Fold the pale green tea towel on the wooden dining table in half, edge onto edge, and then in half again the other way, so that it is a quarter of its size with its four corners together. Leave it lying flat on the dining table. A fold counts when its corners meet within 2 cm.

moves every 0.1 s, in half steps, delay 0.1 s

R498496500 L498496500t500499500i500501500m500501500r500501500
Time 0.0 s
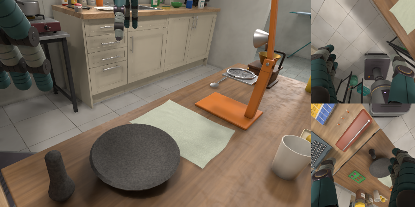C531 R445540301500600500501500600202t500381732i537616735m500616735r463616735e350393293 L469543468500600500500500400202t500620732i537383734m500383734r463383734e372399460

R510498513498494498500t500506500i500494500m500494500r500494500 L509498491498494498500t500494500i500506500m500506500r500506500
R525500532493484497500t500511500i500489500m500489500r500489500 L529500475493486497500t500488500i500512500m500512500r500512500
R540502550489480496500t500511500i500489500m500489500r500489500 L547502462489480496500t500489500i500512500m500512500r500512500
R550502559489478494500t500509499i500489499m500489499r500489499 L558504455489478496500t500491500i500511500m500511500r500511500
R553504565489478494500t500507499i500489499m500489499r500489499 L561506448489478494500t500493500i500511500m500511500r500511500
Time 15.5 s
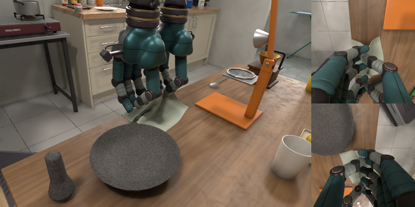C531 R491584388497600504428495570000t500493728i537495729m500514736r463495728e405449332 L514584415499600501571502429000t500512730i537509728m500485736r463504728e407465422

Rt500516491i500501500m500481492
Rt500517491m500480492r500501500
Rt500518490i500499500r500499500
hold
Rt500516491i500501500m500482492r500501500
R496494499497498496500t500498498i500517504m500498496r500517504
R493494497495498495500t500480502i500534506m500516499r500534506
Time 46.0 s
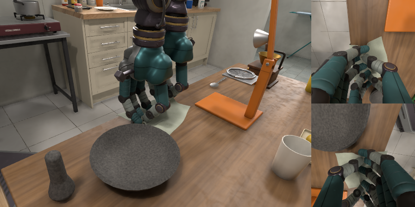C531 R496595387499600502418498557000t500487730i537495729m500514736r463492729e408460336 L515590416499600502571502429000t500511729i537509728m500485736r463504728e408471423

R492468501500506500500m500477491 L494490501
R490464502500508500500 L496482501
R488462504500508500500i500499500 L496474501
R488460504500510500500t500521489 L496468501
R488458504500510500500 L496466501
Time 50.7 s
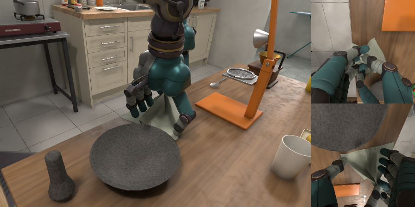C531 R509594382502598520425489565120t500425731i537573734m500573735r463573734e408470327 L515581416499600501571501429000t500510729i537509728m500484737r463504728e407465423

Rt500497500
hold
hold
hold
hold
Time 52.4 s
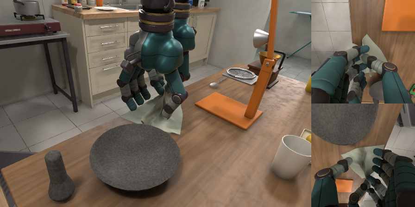C531 R502584384502599511418496557075t500445732i537549734m500548735r463548735e406456329 L515581416499600502571502429000t500510729i537509728m500484737r463504728e407465423

R492502503t500505500i500495500m500495500r500495500
R496502503t500506500
Rt500503499i500498500
Rt500510497i500495499m500495499r500495499
Rt500503500i500499500m500499500r500499500
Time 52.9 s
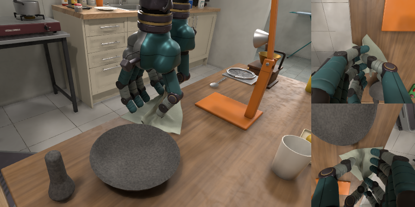C531 R500585385500600508416496554052t500458732i537538734m500538735r463538734e406456331 L515581416499600501571502429000t500510729i537509728m500484737r463504728e407465423

Rt500507498i500496499m500496499r500497499
Rt500497501i500501500m500502500r500502500
Rt500497501
Ri500502501r500502501
hold
hold
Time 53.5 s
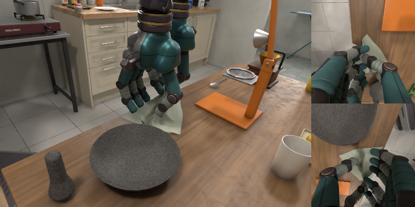C531 R500585385500600508416496554049t500460732i537538735m500538734r463538735e406456331 L515581416499600502571502429000t500510729i537509728m500484737r463504728e407465423

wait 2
R498498502498498498500t500505500i500495500m500496500r500495500 L498502500
R499500504496494499500 L500508500
R499502506494494499500i500495500r500495500 L502512500
R498504502494494499500t500504500i500495500m500496500r500495500 L502510498
R496506503496496499500t500504500i500496500m500496500r500496500 L500506498
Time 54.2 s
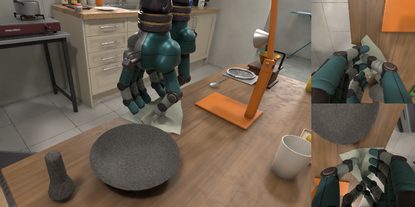C531 R501586386501600505414499551041t500465732i537533735m500534734r463533735e407457333 L516583416499600502571502429000t500510729i537509728m500484737r463504728e408469423

R496504501i500497500r500497500 L498504498
Rm500500501
Rt500507498i500496499m500497500r500495499
Rt500501500i500499500m500501500r500499500
Rm500498500
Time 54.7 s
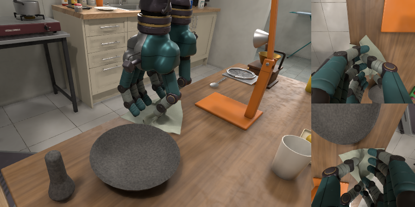C531 R501587386501600503413500550031t500471731i537528734m500530734r463527734e407457335 L517585415499600502571502429000t500510729i537509728m500484737r463504728e408472423

R498498500i500501500r500502500
Rt500498501i500501500
R498502500
R498516500 L494496503
R496530501
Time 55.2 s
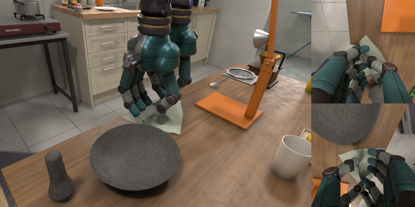C531 R501588386501600503413499550032t500469732i537528734m500529735r463529734e407458335 L517585415499600502571502429000t500510729i537509728m500484737r463504728e408472423

R498534500
R500526500
R498518500
R496508499
R496502499
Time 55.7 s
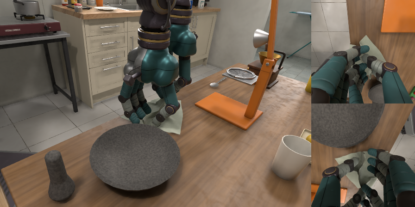C531 R501596386501600503413499550032t500469732i537528734m500529735r463529734e408463336 L517585416499600501571502429000t500510729i537509728m500484737r463504728e408472424

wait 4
Ri500501501
hold
hold
Rt500505500i500496500m500495500r500496500
R498502500500500500500
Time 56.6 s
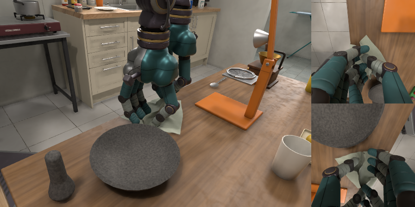C531 R501596386501600503413500550032t500469732i537528734m500529735r463529734e408463336 L517585416499600502571502429000t500510729i537509728m500484737r463504728e408472424

Ri500495500m500495500r500496500
Rt500505500i500495500m500495500r500496500
R496502501500500502500t500504500i500496500m500495500r500496500
Rt500504500i500496500m500495500r500496500
Rt500504500i500496500m500495500r500496500
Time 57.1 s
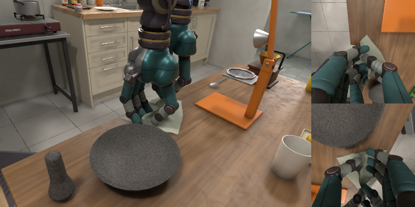C531 R501596386501600503414499550016t500476731i537522734m500521735r463522734e408463337 L517585416499600502571502429000t500510729i537509728m500484737r463504728e408472424

Rt500504500i500496500m500495500r500496500
Rt500504500i500496500m500495500r500496500
R496502499t500504500i500496500m500495500r500496500
Ri500496500m500495500r500496500
Rt500503501i500496500m500495500r500495500
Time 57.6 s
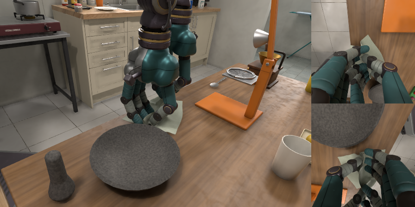C531 R501596386501600503414499550004t500482731i537516734m500514735r463516734e408464337 L517585416499600502571502429000t500510729i537509728m500484737r463504728e408472424

Rt500503501i500496500m500495500r500495500
Rt500504500i500496500m500494499r500495500
R496504501t500499500i500496500m500493499r500495500
Ri500496500m500497499r500495500
R496504501500498502500i500496500r500495500
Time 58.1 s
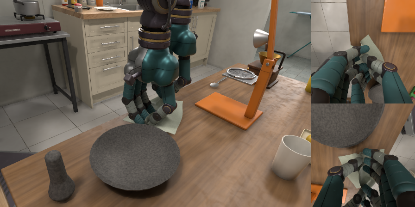C531 R501596386501600503414499550000t500482732i537510734m500511736r463509735e408463337 L517585416499600502571502429000t500510729i537509728m500484737r463504728e408472424

Ri500496500
Rt500506498i500498499m500495498r500498499
Rt500516494i500494497m500489496r500493497
Rt500526488i500489494m500483493r500489494
Rt500528486i500489495m500481492r500489494
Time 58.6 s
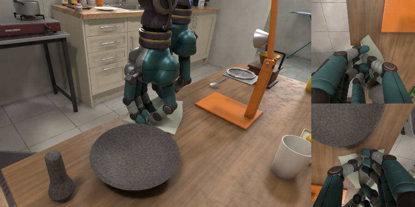C531 R501596386500600503413499550000t500484732i537504732m500511736r463502733e408464337 L517585416499600502571502429000t500510729i537509728m500484737r463504728e408472424

hold
R494504501
Rr500498500
hold
R494498501 L496494501
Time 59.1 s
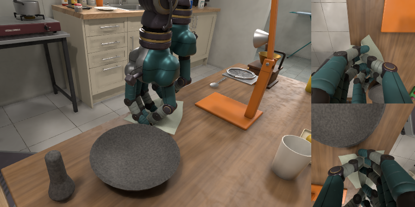C531 R501596386500600503413499550000t500486731i537495728m500513736r463494728e408464337 L517585415499600501571502429000t500510729i537509728m500484737r463504728e408472424

R494490501m500479492r500498499 L496492501
R492480501500504500500 L494488501
R486472504500510500500m500477491 L496478499
R483468505500514500500m500476490 L497472496
R479468505500514500500t500522489i500499500 L498472498
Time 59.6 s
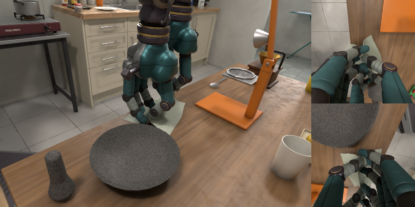C531 R499592387500600503416499554000t500490729i537495728m500516738r463494729e408461336 L517582415499600501571501429000t500510729i537509728m500484737r463504728e408471424

R479470505500514500500e495482497 L496476499
R480472503498514500500e495488495 L496478501
R486480500498510500500m500474490r500498499e500500498 L496482501
R492490499e503508508 Lt500479489
hold
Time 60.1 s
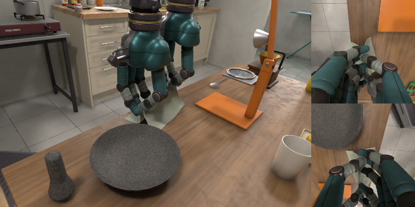C531 R495586388502600502422500563000t500491729i537494728m500516738r463494729e405452333 L518577414499600501571502429000t500510729i537509728m500484737r463504728e408471424

Rt500521489r500497499
hold
hold
Rm500473489
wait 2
R482476513500504500500 L485476510
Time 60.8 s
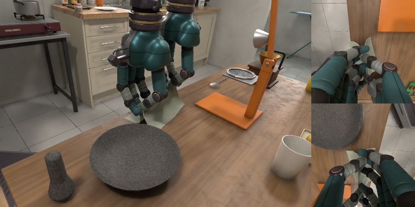C531 R495586388501600502422500563000t500491729i537494728m500517738r463494729e405452334 L518577414499600501571502429000t500510729i537509728m500484737r463504728e408471424

R466452528500508500500 L475454520
R454436540498508500500 L463438532497500496500
R446440545498508502500 L454442544
R445458549498510502500 L449456550
R449474548498508502500 L451472550
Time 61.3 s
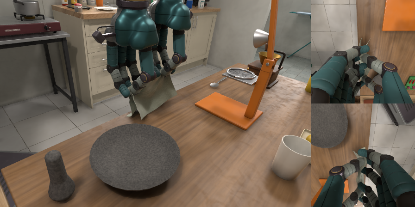C531 R485574397502600502427500568000t500491729i537494728m500517738r463494729e401440335 L510566422501600500571499429000t500510729i537510728m500484737r463504729e403447425

R452492544499506504500 L457488547
R459504539 L462502542
R475518522 L476516528
R490524504 L496524511
R515524477 L518522485
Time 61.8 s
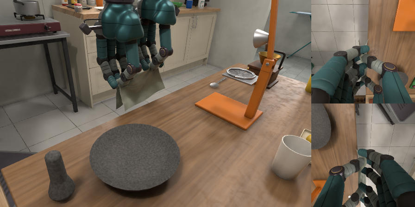C531 R476575407501600501429501571000t500491729i537494728m500517738r463494729e399434341 L501567432501600499571499429000t500510729i537510728m500484737r463504729e397432429

R534520458500500500500 L537518464
R545522448 L549516452500500498500
R543526449498500498500 L552522447497500496500
R539534453495500497500 L551538450497498494500
R533540463495500493500 L549554454495500493500
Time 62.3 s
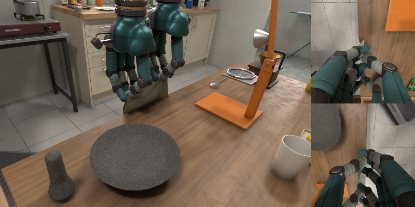C531 R486582397501600500429501570000t500491729i537494728m500517738r463494729e402442339 L512573421500600499571499429000t500510729i537510728m500484737r463503729e403449426

R527544467493500491500 L548566456492500489500
R524540472490502489500 L544568459490500487500r500502499
R517532477488502488500 L537558464488500486500
R512522484488500486500 L530546473487498484500
R504510489490498489500 L522526482490498485500
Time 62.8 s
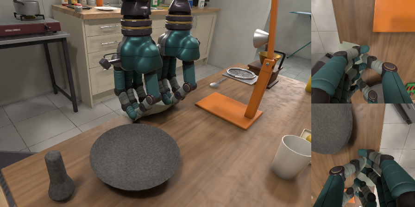C531 R493593389509599492430512570000t500491729i537494728m500517738r463495730e405448342 L523590409506599492570490429000t500510729i537510728m500484737r463502729e409475425

R499502492495500493500 L513514492494498489500
R497500496 L510504496497498492500
R495498497
L502498502499498496500
hold
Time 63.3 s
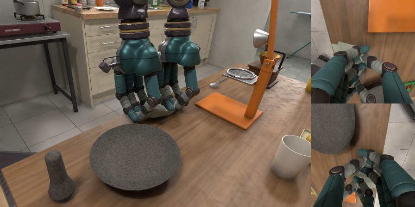C531 R495594388513599489431517570000t500491729i537494728m500517738r463496731e404447345 L526594407511599488569484430000t500510729i537510728m500484737r463501730e409475426

hold
R499492492502506498500 L504492499499498496500
R506490489504514497500 L505490495497498494500
R510490486504518497500 L509490493497498494500
R510494484503518495500 L509494493497498494500
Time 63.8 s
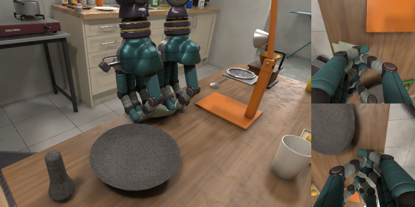C531 R496593387513599490436517575000t500491729i537494728m500517738r463496731e404447344 L526592406513598486569481430000t500510729i537510728m500484737r463501730e408472427

R512496484503518495500 L509498493
R510496486503516495500 L507498493497498496500
R505498491501510496500 L503498495
hold
R496496499
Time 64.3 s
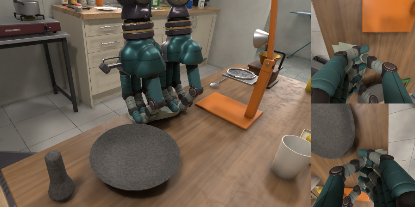C531 R499593384515598490447517583000t500491729i537494728m500517738r463497731e404446343 L529592404515598484569478431000t500510729i537510728m500484737r463502729e409473427

L498498502
R498492498 L498494502
R494474501505494503500 L493474507504500501500
R490452504507490509500 L488452512507500503500
R486438504508492511500 L480436517509498507500
